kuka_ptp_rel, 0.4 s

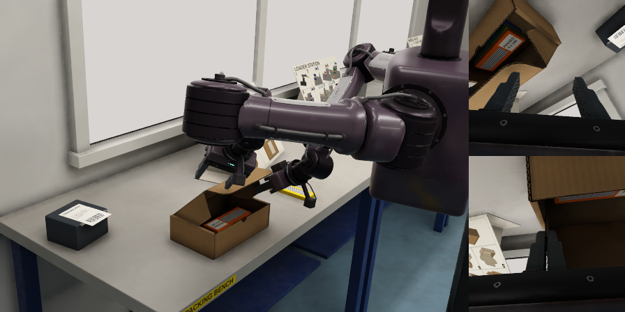R joints 89 48 -130 124 -27 -75 149, 478 -200 118, 79 -17 -58, 23 97 2, 2. L joints 99 38 -105 120 -53 -30 103, 509 29 226, 57 -29 -77, 76 54 36, 67. Torso joints 839. Base. Camera -32 1074 737, 40 -85 -36, -90 -44 4

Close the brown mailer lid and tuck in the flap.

R: PTP_REL {A1 -0.05, A2 0.19, A3 0.25, A4 0.14, A5 -0.20, A6 -0.02, A7 -0.05}
R: GRIP(0.0)
L: PTP_REL {A1 2.17, A2 -5.46, A3 -2.18, A4 -0.21, A5 3.64, A6 -1.72, A7 -12.30}
SET_torso({t1 -0.9})
